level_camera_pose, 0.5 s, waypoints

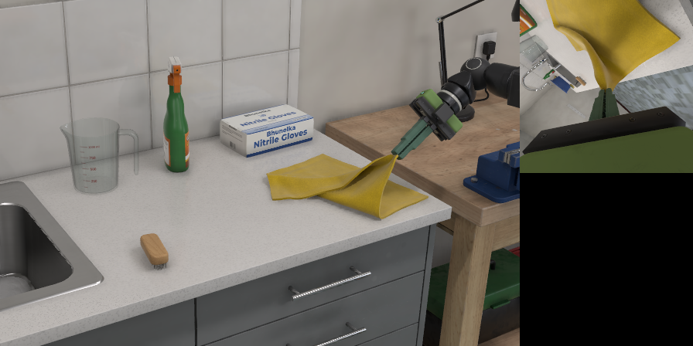R 317 737 1720, -69 55 -47, 69 70 -19, 2. Camera 1777, 1 42 91, 100 -2 0
R579684680431555453569570481002

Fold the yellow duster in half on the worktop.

R582686681432556453570569481003
